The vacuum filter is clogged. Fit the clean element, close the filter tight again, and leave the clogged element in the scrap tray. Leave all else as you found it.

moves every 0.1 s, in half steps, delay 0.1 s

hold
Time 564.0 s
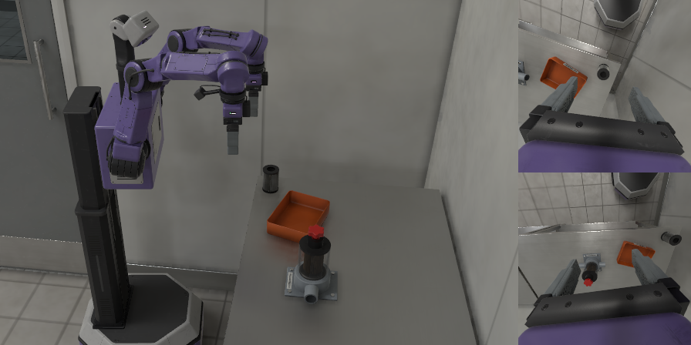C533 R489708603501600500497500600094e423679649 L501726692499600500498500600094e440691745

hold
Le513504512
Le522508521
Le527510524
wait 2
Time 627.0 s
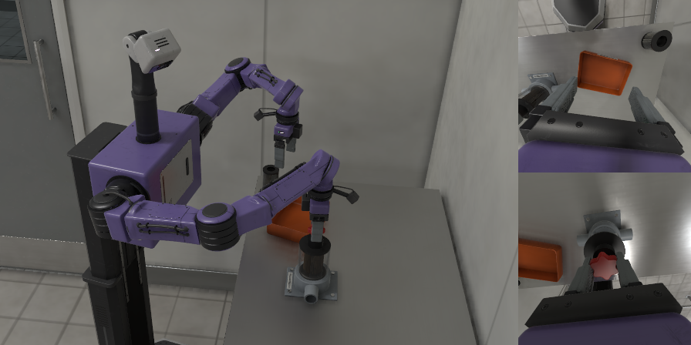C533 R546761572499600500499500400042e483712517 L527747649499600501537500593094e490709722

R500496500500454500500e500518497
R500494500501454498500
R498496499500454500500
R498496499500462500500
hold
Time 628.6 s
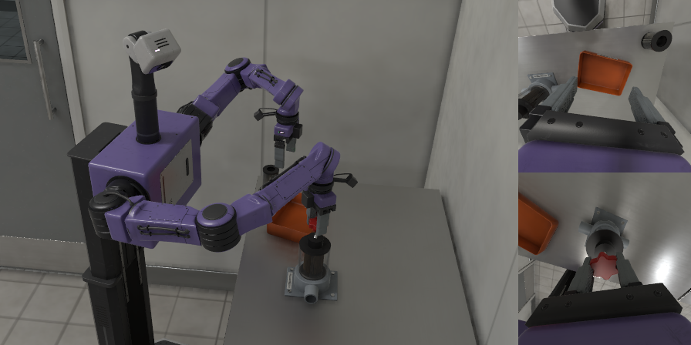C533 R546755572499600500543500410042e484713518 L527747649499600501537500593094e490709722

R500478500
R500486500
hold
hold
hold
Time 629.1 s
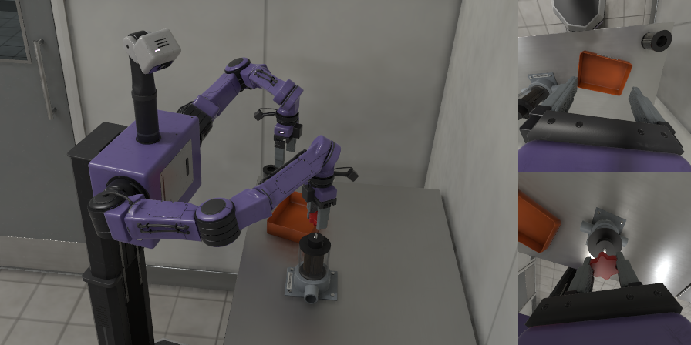C533 R546751572499600500543500410042e483710519 L527747649499600501537500593094e490709722

R497500493500502500500 L501500491
R498500486500504500500e497506488 L504500481500500500497
R495500469500510500500e494504478 L511500461
R494500454500516500500e486504465 L515500442500500500497
R491500437500522500500 L521502419
R488500425500526500500 L524502401498500499497
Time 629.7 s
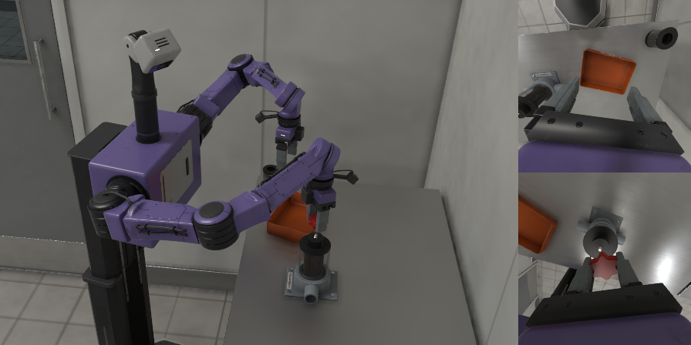C533 R545751568499600500538500408042e482710515 L529747643499600501537500593088e494703718

R485498415500530500500 L527502394
R484498410500532500500 L528504392498500499496
R484498410500534500500e462496443 L527506394
R485498411499532502500e463498449 L526508395498500499497
R485498411499532502500e463502452 L526508395e547478403
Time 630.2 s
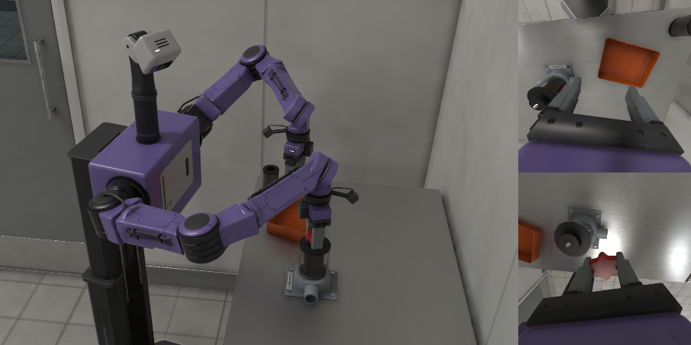C533 R542750550500600500517500401042e475709502 L534748622499600501537499593081e505689700

R485498411499532502500 L529508395498500499497e546486402
R487498409500534500500 L530508393
R487500409500534500500 L531508392498500499497
R485500408500532500500 L530506393
R484500410500532500500 L527506397e524508401
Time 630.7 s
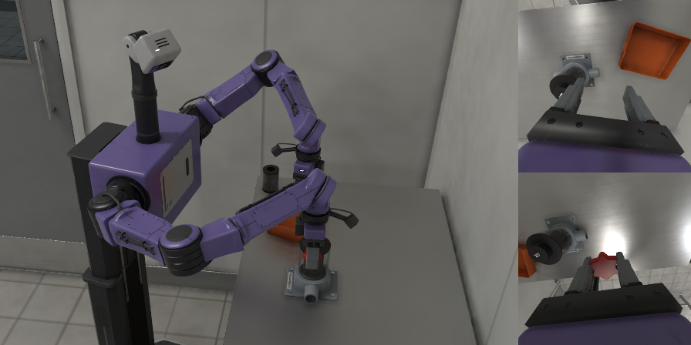C533 R539750531500600500492500400042e466709492 L540750599499600501537499593072e514685678

R483496411500532500500 L526510403
R482496416500532500500e467504471 L524514411
R484496427499528502500 L519518425
R487498439499522502500 L514518439
R492498457499516502500 L510514455
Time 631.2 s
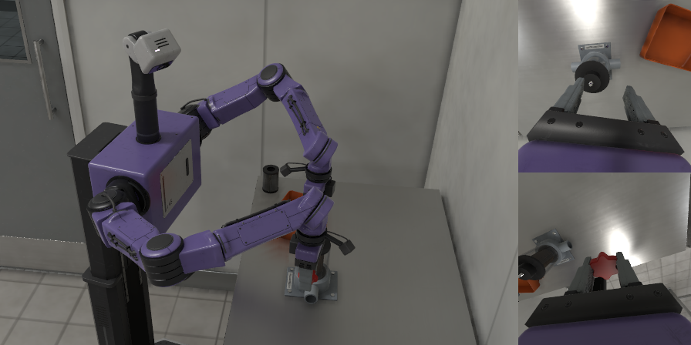C533 R536750512500600500469500405042e457709485 L546752579499600501537499593072e518688657

R495498472500510500500 L505510472
R498498486 L503506485
hold
hold
hold
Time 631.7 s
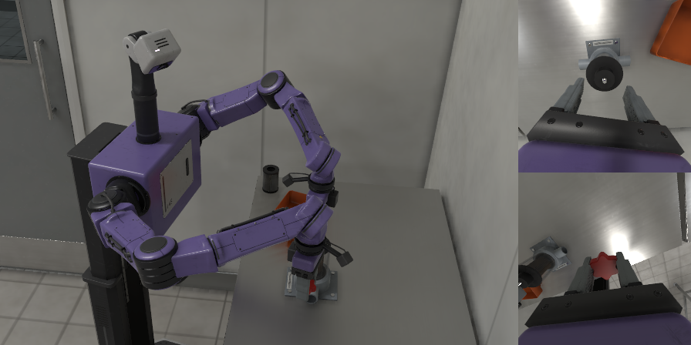C533 R534750506499600500462500408042e455709483 L547755572499600501537499593072e518689650

L499506502
L497516500
L497532500
L497546500
L497556500e513526502
L499558502
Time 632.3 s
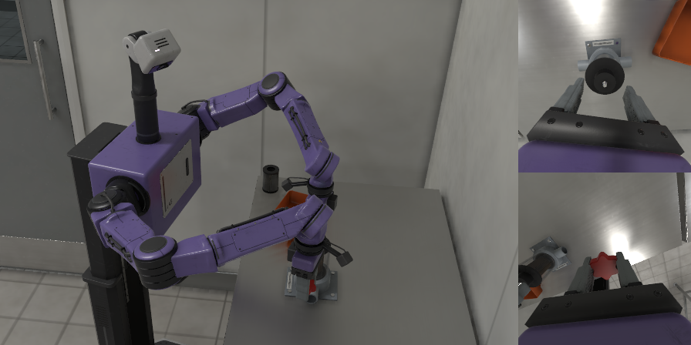C533 R534750506499600500462500408042e455709483 L546759572499600501537500593072e519691650

L500548500
L500534500
L498520499
hold
hold
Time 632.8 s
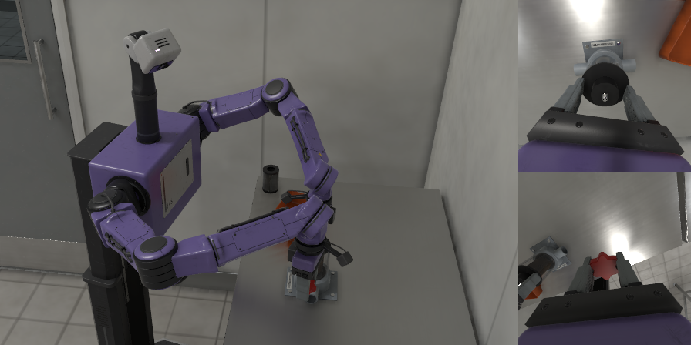C533 R534750506499600500462500408042e455709483 L546769572499600501537500593072e521695650

L500498500500500500460
L500498500500500500460
L500498500500500500460
L500500500500500500490
L500500500500500500490
L500500500500500500490
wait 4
L500496500
L501492498
